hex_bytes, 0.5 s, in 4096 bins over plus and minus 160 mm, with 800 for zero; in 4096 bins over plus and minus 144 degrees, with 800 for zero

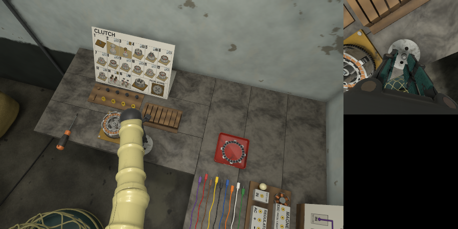R -155 996 320, 0 100 0, 51 0 -86, 27. Base. Camera 1071, 0 91 40, 100 0 0

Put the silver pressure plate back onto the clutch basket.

800862887800800800C2B800800800
